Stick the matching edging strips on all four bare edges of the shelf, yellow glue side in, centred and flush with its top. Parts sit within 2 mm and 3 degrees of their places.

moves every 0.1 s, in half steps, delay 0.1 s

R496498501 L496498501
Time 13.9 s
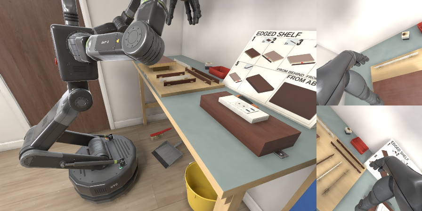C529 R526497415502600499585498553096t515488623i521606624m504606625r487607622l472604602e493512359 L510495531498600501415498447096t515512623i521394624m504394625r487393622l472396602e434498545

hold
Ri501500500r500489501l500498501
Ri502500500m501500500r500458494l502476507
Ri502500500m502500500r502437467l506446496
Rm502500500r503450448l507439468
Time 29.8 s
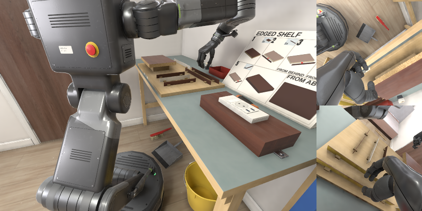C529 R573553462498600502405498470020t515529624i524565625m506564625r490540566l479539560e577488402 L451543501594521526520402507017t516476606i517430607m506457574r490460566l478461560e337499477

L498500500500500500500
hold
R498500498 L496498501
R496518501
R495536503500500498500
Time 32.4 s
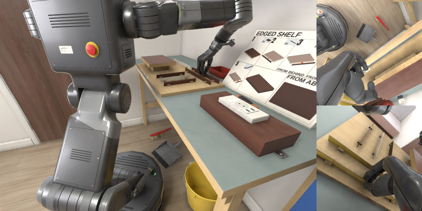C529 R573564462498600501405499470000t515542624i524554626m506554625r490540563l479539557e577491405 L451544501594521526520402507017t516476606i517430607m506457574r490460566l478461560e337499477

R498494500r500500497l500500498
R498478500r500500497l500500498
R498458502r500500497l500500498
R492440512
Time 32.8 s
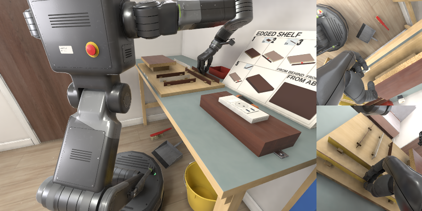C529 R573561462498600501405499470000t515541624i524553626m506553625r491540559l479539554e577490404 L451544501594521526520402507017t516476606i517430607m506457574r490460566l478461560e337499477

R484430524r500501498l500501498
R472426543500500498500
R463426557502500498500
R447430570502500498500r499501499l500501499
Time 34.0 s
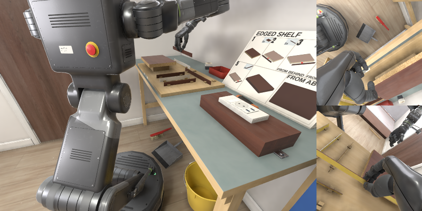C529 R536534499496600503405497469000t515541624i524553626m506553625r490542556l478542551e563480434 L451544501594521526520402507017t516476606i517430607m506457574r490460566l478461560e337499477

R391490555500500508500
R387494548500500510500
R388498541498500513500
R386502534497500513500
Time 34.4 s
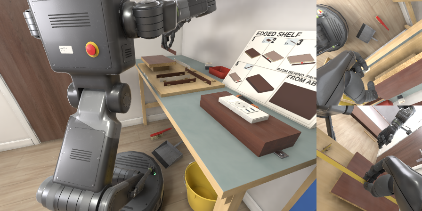C529 R514533509490599502405491469000t515541624i524553626m506553625r490542556l478542551e554480445 L451544501594521526520402507017t516476606i517430607m506457574r490460566l478461560e337499477

R386508530497500513500
R383512526497500513500
R384516522495500515500 L504500499
R387522515493502516500e449522541 L521508504
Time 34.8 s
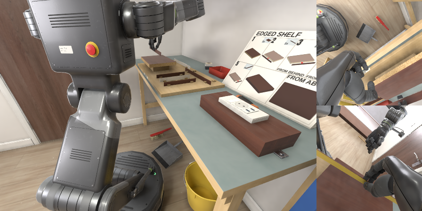C529 R491535514481598498406482470000t515541624i524553626m506553625r490542556l478542551e544484455 L451544501594521526520402507017t516476606i517430607m506457574r490460566l478461560e337499477

R392526510493502516500 L540518508
R403532506495500513500 L551520508
R419540502494500511500 L547518509
R447546499 L540514508
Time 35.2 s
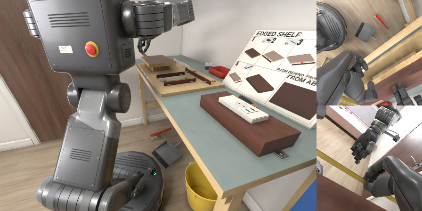C529 R472542516473596493408472471000t515541624i524553626m506553625r490542556l478542551e535489461 L459547503594521526520402507017t516476606i517430607m506457574r490460566l478461560e345501483

R471550498499500504500 L537514509500498500500
R491534498 L532512508
R500514498 L527510505
L516504501
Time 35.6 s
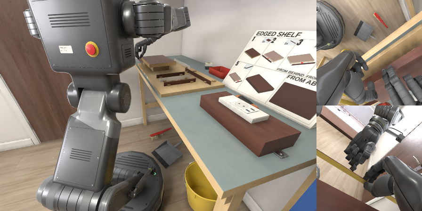C529 R468549516471595493409470471000t515541624i524553626m506553625r490542556l478542551e532494462 L465550505594521527520402507017t516476606i517430607m506457574r490460566l478461560e351503485

hold
R500498498
L500498498
R500498498
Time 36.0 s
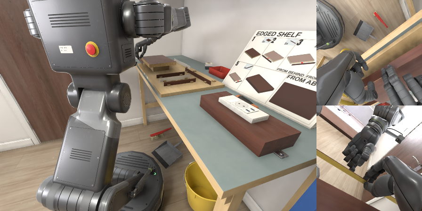C529 R468549516471595493409470471000t515541624i524553626m506553625r490542556l478542551e533494462 L466550505594521527520402507017t516476606i517430607m506457574r490460566l478461560e353504486

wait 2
R504498497
L502496498
R504498497t501514494r500501500
hold
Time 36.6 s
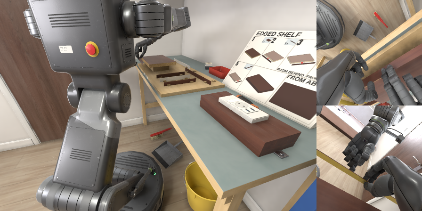C529 R468549516471595493409470471000t515541624i524553626m506553625r490542556l478542551e533494462 L466550505594521527520402507017t516476606i517430607m506457574r490460566l478461560e353503486

hold
hold
L510502500501500496500
L521506504503500493500
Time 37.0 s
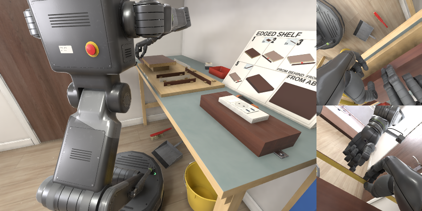C529 R468549516471595493409470471000t515541624i524553626m506553625r490543556l478542551e533494462 L466550505594521527520402507017t516476606i517430607m506457574r490460566l478461560e353503486

L528510507504500491500
L528508507502500491500
L517506505
L508500498502500498500
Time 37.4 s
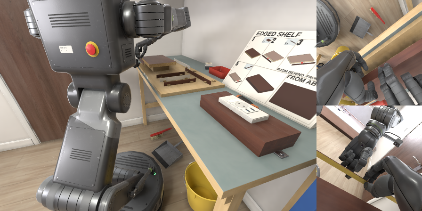C529 R468549516471595493409470471000t515541624i524553626m506553625r490543556l478542551e533494462 L471552507595515527514401505017t516476606i517430607m506457574r490460566l478461560e356507487

hold
hold
hold
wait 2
L498498498t501497499i501502499m500500499r500500499l500500499
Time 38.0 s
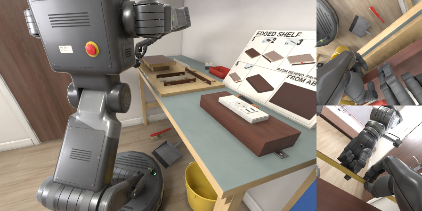C529 R468549516471595493409470471000t515541624i524553626m506553625r490543556l478542551e533494462 L472552507595515527514401505017t516476606i517430607m506457574r490460566l478461560e356508487

Lt501498500i500502500m499500500r500501500l501500500
Lt501496500i501507500m500500501
Li500504501m500500501
Lt500497500i500505500
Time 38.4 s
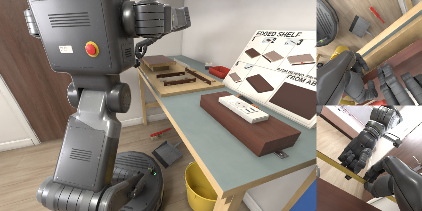C529 R468549516471595493409470471000t515541624i524553626m506553625r490543556l478542551e533494462 L471552507595515527514401505011t517472606i518435608m506457575r490460566l479461560e356507487

Lt500498500i500505500r500499500
Lt500498500
Lt500501500i500501500
Lt500498498i501502498m500500499r500500499l500500499
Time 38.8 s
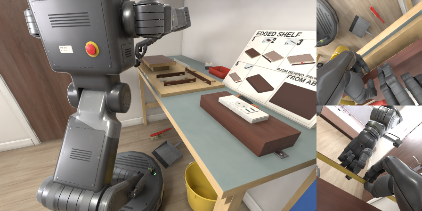C529 R468549516471595493409470471000t515541624i523553626m506553625r490543556l478542551e533494462 L471552507595515527514401505009t518471607i518438608m506457575r490460566l479461560e356507487

Lt500495497i501505497m500500497r500500497l500500497
Lt500493497i501507497
Lm500500497r500500497l501500497
Lt501493497i502509496m500500497r500500497l501499497
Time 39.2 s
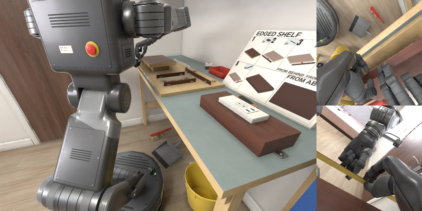C529 R468549516471595493409470471000t515541624i523553626m506553625r490543556l478542551e533494462 L471552507595515527514401505008t517470607i518437608m506457572r490460563l479461557e356507487

Lm500500497r500500497
Lm500500497r500500497l500500498
Lm500500497r500500497l500500498
Rt501507497i499496498m500497498
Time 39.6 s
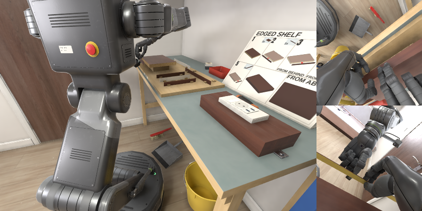C529 R468549516471595493409470471000t515541624i523553625m506553625r490543556l478542551e533494462 L471552507595515527514401505008t518470607i519438608m506457568r491460559l479460554e356507487

Rt500501500i500500501m500499500 Lm500500497r499499498l500499498
Rt500499500i500501500m500501500
Rt500499500i500502500m500502500
Rt500498500i500502499m500502500 Lm500499498r500499499l500499499
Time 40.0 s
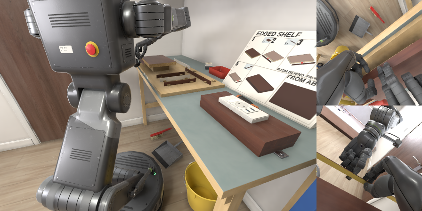C529 R468549516471595493409470471000t514539624i523553626m506555625r490543556l478542551e533494462 L471552507595515527514401505008t518470607i519438608m506457565r490459558l479459552e356508487

Rt500498500i500503500m500503500
Rt501491500i501514498m500508500r500498503l501498502
Rt501483500i502521497m500513500r500497504l500499503 Lm500499499r500499499
Rt501480499i500518498m500513500r500497504l501498505
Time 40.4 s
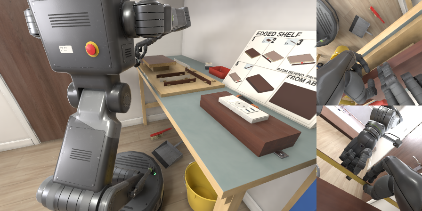C529 R468549516471595493409470471018t515530624i524563625m506563625r490541559l478541553e533494462 L471552507595515527514401505009t518470607i519438608m506455563r490458557l478459551e356507487

Rt501483499i500510500r500499505l500499504
Rt500494500i500502501m500504500r500500504
Rt500503501r500501503l500500502
Rt500506501r500500502
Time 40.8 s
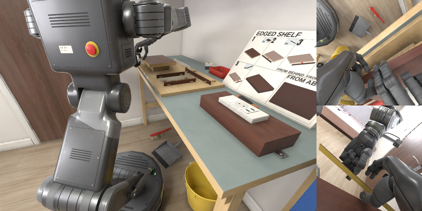C529 R468549516471595493409470471040t515517624i524572625m506572625r490540564l478540557e533494462 L471552507595515527514401505009t519470607i519438608m506455563r490458556l478459551e356507487

Rr500500502l500500502
hold
hold
R502486498500500498500t500497500i500504500m500504500l501499501 L504502497500494502500
R508476498501500496500 L506506499503488504500
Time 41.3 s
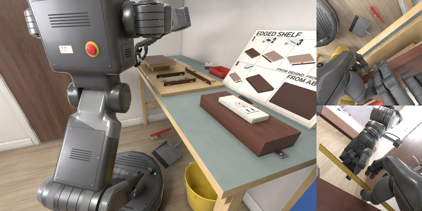C529 R468549516471595493409470471036t515521624i524572625m506572625r490540566l478540559e533494462 L471552507595515527514401505009t519470607i519438608m506455563r490458556l478459551e356508487

R518474500500500492500 L509508496503486504500
R531482502502500487500 L510508498503488504500
R540486504500498482500 L512508498503488504500
R546490507502498479500 L512508500503488504500
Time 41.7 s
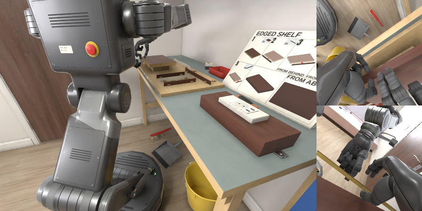C529 R473545516477597493407476471042t515518624i524576625m506576625r490540566l479539560e533489462 L473554507592517535516401505009t519470607i519438608m506455563r490458556l478459551e360511488

R550494506501498477500 L514506499503490504500
R552494506501500477500 L512506500503490504500
R554492503501498477500 L514508499503492504500
R550492504501498477500 L514508499502494502500
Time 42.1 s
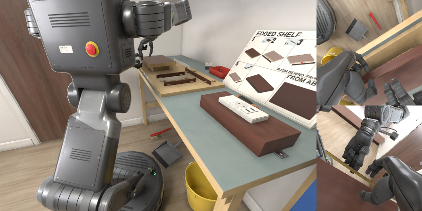C529 R483544518492599494405490470043t515518624i524576625m506576625r490540566l479539560e533485461 L475556508589518542518402504009t519470607i519438608m506455563r490458556l478459551e365513489

R531494504 L510504500
R513496502 L504500499500498500500
R502498498500500498500
hold
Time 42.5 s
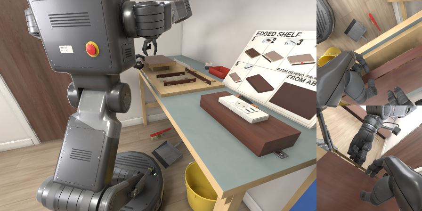C529 R489543519500600494405498469043t515518624i524576625m506576625r490540566l479539560e532484461 L477557508588518544519402504009t519470607i519438608m506455563r490458556l478459551e367514490

hold
R482502493507500486500 L502498500
R465504489515498472500 L504500501
R452504483519498463500 L507500503500498500500
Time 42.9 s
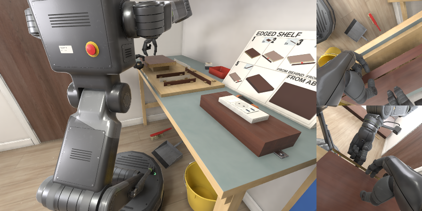C529 R487544518505600497405504470043t515518624i524576625m506576625r490540566l479539560e532480461 L477557508588519544519402504009t519470607i519438608m506455563r490458556l478459551e368514490

R454506483519498463500 L507500503
R462512485516498468500 L507500503
R475520489514498477500 L507498503
R489526494508500488500e493508506 L506498501
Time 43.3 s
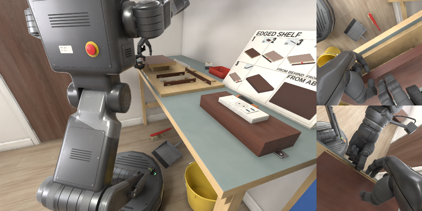C529 R481545516526596508409527470043t515518624i524576625m506576625r490540566l479539560e527473461 L478557509587519545519402504009t519470607i519438608m506455563r490458556l478459551e369514490

R500530498e503520504 L506498501
R506528499e503522505 Lt499492495i500508496r500499499
R508518500e501512504 L504498499
R506506499e501508504
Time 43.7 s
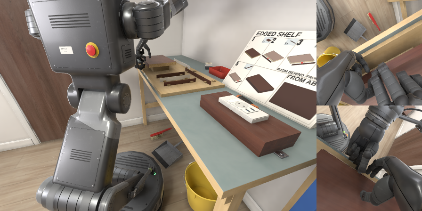C529 R480552516531594511410533471043t515518624i524576625m506576625r490540566l479539560e526476462 L479557510587519545519402504009t518470607i518437608m506455563r490457556l478459551e370514490

hold
hold
hold
Lt500494497
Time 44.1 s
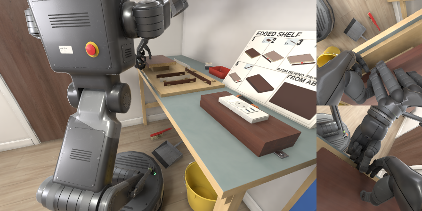C529 R480552516531594511410533471043t515518624i524576625m506576625r490540566l479539560e527476462 L479557510587519545519402504009t518469606i518437609m506455563r490457556l478459551e370514490

R500498498
hold
hold
hold
